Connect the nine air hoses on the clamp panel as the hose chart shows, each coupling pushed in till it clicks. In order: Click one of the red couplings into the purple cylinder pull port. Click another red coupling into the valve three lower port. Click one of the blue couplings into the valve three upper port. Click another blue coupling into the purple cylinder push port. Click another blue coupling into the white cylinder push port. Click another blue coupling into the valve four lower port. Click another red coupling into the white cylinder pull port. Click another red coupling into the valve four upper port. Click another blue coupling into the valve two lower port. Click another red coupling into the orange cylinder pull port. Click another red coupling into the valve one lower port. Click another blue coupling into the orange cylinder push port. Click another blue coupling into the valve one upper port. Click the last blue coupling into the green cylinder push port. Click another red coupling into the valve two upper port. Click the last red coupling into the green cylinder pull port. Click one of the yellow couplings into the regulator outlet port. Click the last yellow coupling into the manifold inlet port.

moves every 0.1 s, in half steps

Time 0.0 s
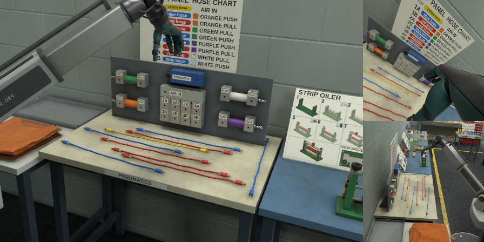C522 R487569580501600500551499586093t515490622i521603619m504605623r487605619l472601598e457533545

R502500501
Rm500499500
Ri498500500m500485501r500493502l500498501
Ri496500500m500461494r500464501l501481507
Ri495500500m501443477r501442485l504457503
Rm502450466r503440464l509440482
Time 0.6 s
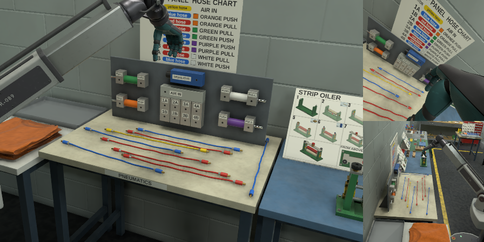C522 R487569580501600500551499586080t515490622i517603619m504565617r487569620l473580605e457533544

Rm502472471r504463462l509453467
Rr503485473
Rm501497494r501498490l502495488
Rm500499498r500499495l502499498
Rl501499498 B502497500
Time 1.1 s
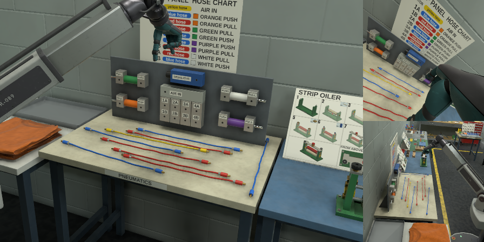C522 R487569580501600500551499586065t515490622i516603619m506536587r491532580l481533574e457533544

Rr500499497 B506489500
R503502502 B511478500
Rl501500498 B516466500
B522457500
B526449500
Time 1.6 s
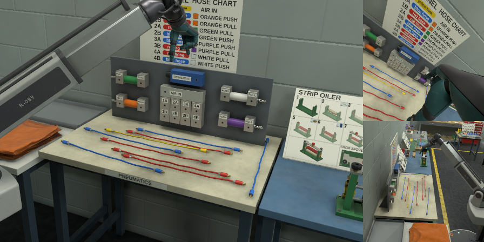C522 R504569579501600500551499586065t515490622i516603619m506536587r491531578l481532571e471533544

Rl501500500 B528444500
B530440500
B530440500
B529442500
B527445500
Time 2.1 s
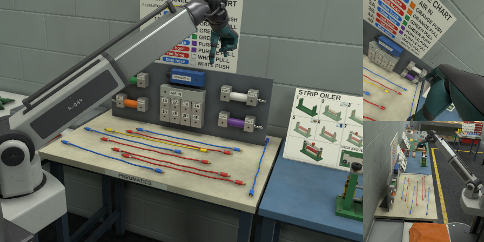C522 R538569576501600500551499586065t515490622i516603619m506536587r491531578l481532571e505533541

B525452500
B520461500
B515471500
B509482500
hold
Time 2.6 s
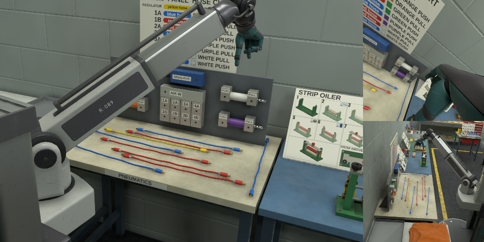C522 R556569575500600500551499586065t515490622i516603619m506536587r491531578l481532571e525533540

hold
hold
hold
hold
hold
hold
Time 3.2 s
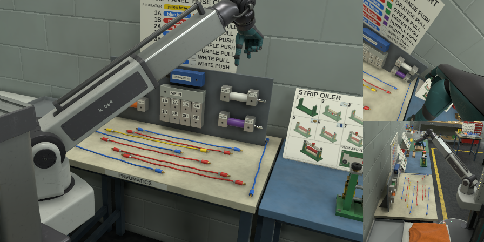C522 R556569575501600500551499586065t515490622i516603619m506536587r491531578l481532571e526533540

R495520504502514501500t500503500i500498501
R489542505502530504500t500506500i499495502
R485560504504544505500t500509500i499492502
R484570505504552505500t500510500i500491502
R480574508504556505500t500509498i500491500
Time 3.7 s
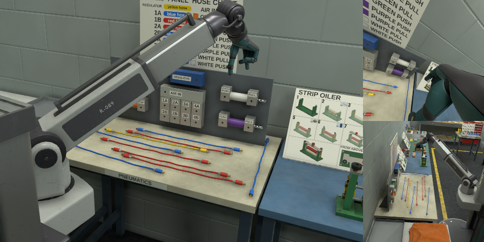C522 R553580576497600503573500568052t515499622i515595621m506536587r491531578l481532571e517543542

R480572508504556505500t500511491i500491494
R481572506506556505500t500511487i500491489
R481572506506558505500t501509488i501491486
R481570506508556503500t501508492i501490490
R480568508506556502500t501509495i501490495
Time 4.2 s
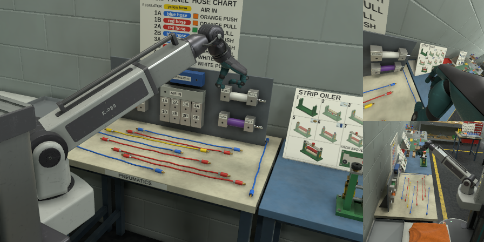C522 R548599577496599511597501524028t516515608i516579607m506536587r491531578l481532571e505560548

R480570508506558502500t501510496i501490498
R481570506507558500500t501510498i501494499
R481568506507558500500i501494499
R481566506507558500500t501502500i501495500
R481566509508558499500
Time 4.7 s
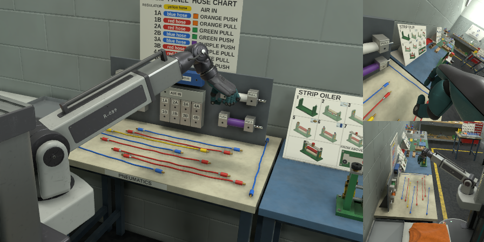C522 R542617579503598519596502473010t518528604i518568605m506536587r491531578l481532571e495576558

R481566509507558497500t500501500i500498500
R481566509507558497500t500502500
R483566507507558497500t499500499i500497499
R484566505506558495500t500505497i501492496m500499497r500499497l501500498
R483568507506558495500t500501500i500499500m500500499r500500499l501500500
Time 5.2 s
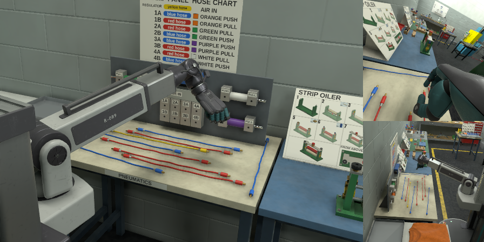C522 R538634581517596521570503428006t517529603i518563604m506536586r491531578l482532570e491591570

R483566507505558494500i499503501m500500501r500500501
R483566507505558494500t500499501i499504502r500500501
R483566507504558495500
R484568508504558495500
R484570508502558494500
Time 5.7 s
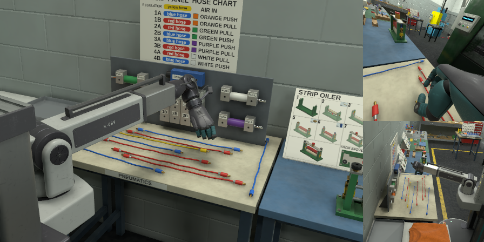C522 R534650582531594513530504405006t517530604i518565605m506536587r491531578l482532570e492606583

R484572508502556494500
R485572507500552493500
R488572506500548493500
R492564504501536496500
R495554504501524498500
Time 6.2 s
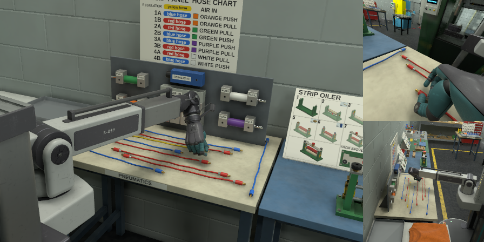C522 R530670583540591497481505402006t518530604i518565605m506536587r491531578l482532570e496623593

R497532500
hold
hold
hold
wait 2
R503500502
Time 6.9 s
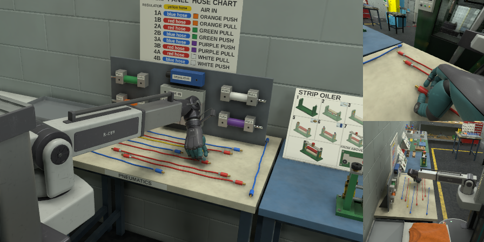C522 R530674583540591495477505403006t518530604i518565605m506536587r491531578l482532570e497626593

hold
hold
hold
R496496492498502499500
R491496486498504499500
R489506485
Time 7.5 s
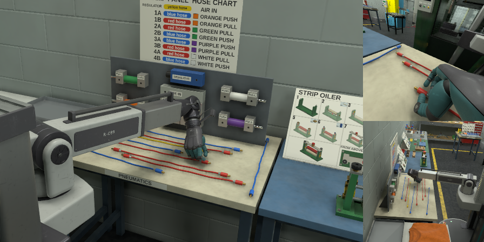C522 R529673582541591494475505403006t518530604i518565605m506536587r491531578l482532570e497626593

R494520491501502498500
R498526496
R500526500
R500524500
R500520500
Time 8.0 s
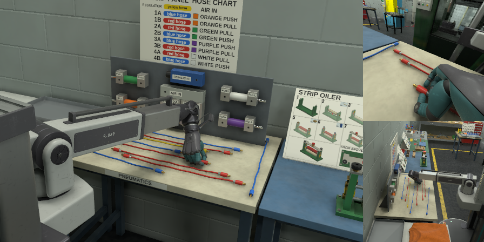C522 R528678580541591494474505403005t518530604i518564603m506536587r491531578l482532570e496631591

R500520503
R502520504i499503503
R502520504t499500501i499504504
Ri498505505m500501500
Ri498506505
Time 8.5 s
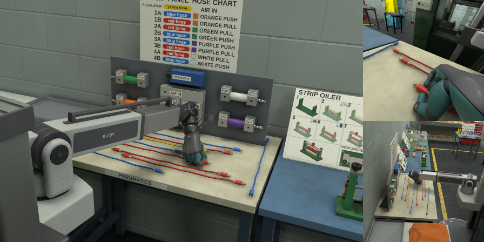C522 R528679580541591494475506403004t519530603i519562602m506536587r491531578l482532570e496631591

Rt498500502i498507506
Ri498504505
R502516504t498504501i499499503
R502514504t499505501i500498502
R503512502i500498502
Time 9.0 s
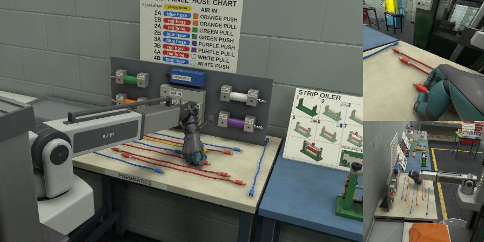C522 R528679580541591494475506403002t519532603i519560602m506537586r491531578l482532570e496631591

Rt499502500
Rt500513494i502490495m500499497r500499497l501500498
Rt501523486i504481487m500498496r500499496l502499496
Rt502528481i505477481m500498496r500499496
Rm500498496r500499496l502499496
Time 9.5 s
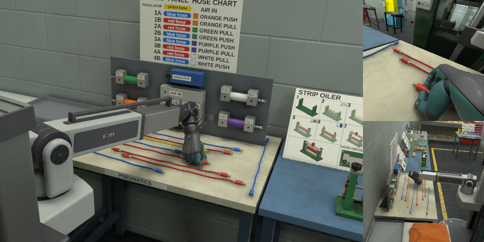C522 R528679580541591495475506403000t520535602i520558601m506535583r492530575l483531567e496631591

R502502501i505478482m500498496r500499496l501499496
Rm500499496r500499496l501499496
Rm500499496r500499496l501500496
Rm500499496r500499496l501500497
R502500501t502526480m500499496r500499496l501500497
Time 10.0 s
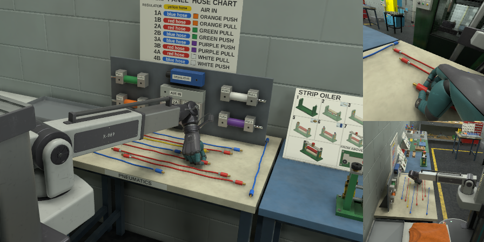C522 R528679581541591495475506403000t519536603i519558602m507533577r492529570l483530561e496631591

Rm500499496r500499496
Ri506477480m500499496r500500496l500501498
hold
Rm500500497r500500497l500501499
Rt501516490i503485490m500500499r500500499
Rt500502499i500499499m500500501r500500501l500499501
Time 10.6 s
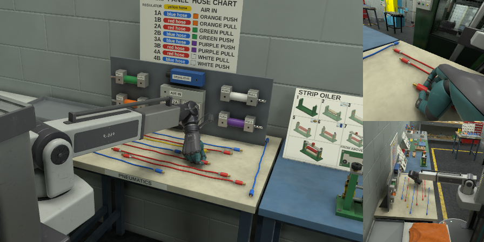C522 R528679581541591494475506403000t519536604i519559603m507532571r492528565l483531557e496631592

Rt500499500i500501500m500500502
hold
Rt500499500
Rt500499499i499500500
Rt500495499i499504500
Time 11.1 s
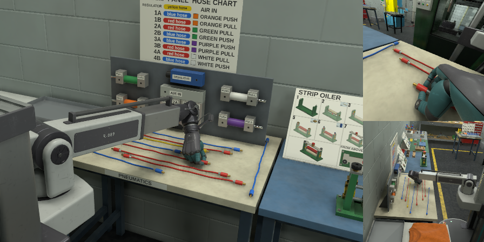C522 R528678581541591494475506403000t519534604i519561603m507532573r492528567l483530558e496630592

Rt499494500i499505502m500500505r500501504l501500504
Rt499495500i499506502m500503510r499501506l500501507
Rt499499500i499506503
Ri499506503m500502505r500501503
Ri499505503m500501503r500501503l500502506
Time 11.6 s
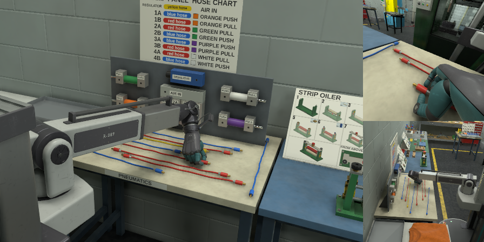C522 R528678581541591494475506403006t518529604i518564603m507534582r492529573l483531564e496630592

Rt500501500i499505503m500501503r500501503
Ri499506504m499501503r500501503l500501505
R501496498i498506504m499501503r500501502
R504480498
R506466499m500501501l500501501
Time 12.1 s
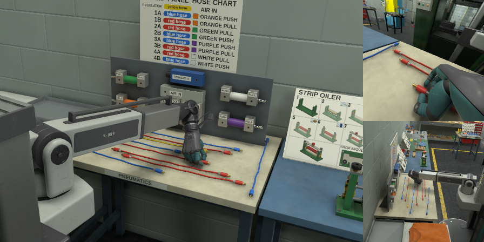C522 R528677581541591494475506403008t518530604i517569607m506536586r492531578l482532570e496629591

R505458504i500498499
R504466505500498500500i501496498
R502482504i501496498
R502496501
hold
hold
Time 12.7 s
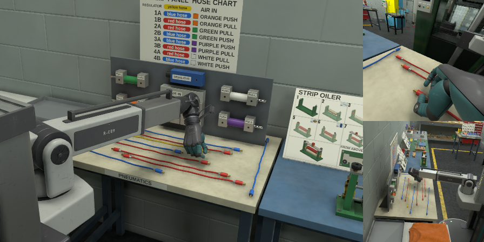C522 R529670581541591495475506403007t518530604i518566605m506536586r492531578l482532570e496623592

R502482501502500497500
R502468501504498495500
R500484500501500498500
R500512500498502503500
R502534501
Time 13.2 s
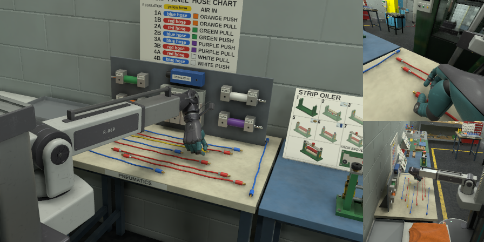C522 R529667581542591496475507403007t518530604i518566605m506536586r492531578l482532570e496621592

R502540501498500503500
R500528500
hold
hold
R502500501
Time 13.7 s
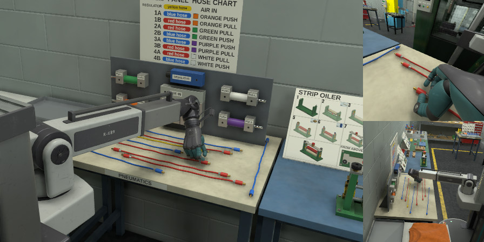C522 R529673581541591495475505403007t518530604i518566605m506536586r492531578l482532570e496626592

R502504501
R500516497
R497528493500498500500
R496530495
R497526498
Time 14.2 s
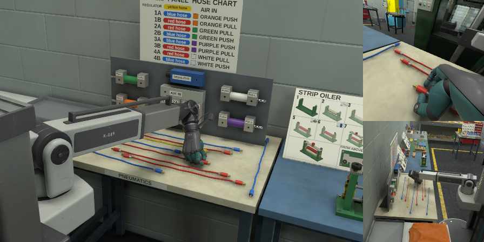C522 R528678580541591495476505403006t518530604i518566605m506536586r492531578l482532570e495630591

R498518499
R502516501
hold
R502512504t500501500i499500502
Rt500504499i500496500m500499497r500499496l501499498
Rt500508497i500493498m500498496l501499496
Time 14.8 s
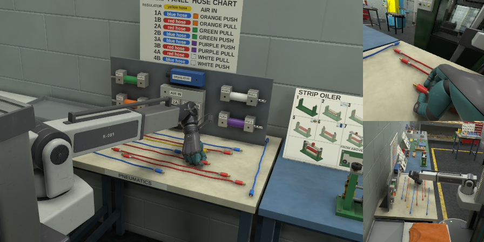C522 R528679580541591495476505403003t519531603i519562602m506536586r492531578l482532570e495631591

Rt500508498i501494499m500498496r500499496
Rt501516494i503487494m500498496r500499496l501499496
Rt503525486i505479485m500498496r500499496l501499496
Rt502526484i505479484m500499496r500499496l501500496
Rt502527483i505478483m501499496r500499496l501500496
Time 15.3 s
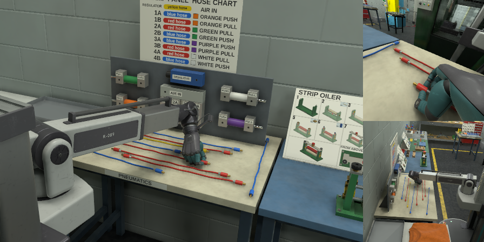C522 R528679580541591495476506403000t520536602i519558601m506533579r492529571l483531563e495631591

Rm501499496r500499496l501500496
Rt502526482m500499496r500499496
Rm500499496r500499496l500500498
R504494501500498503500
R508472506502496501500m500500497r500500497l500500499
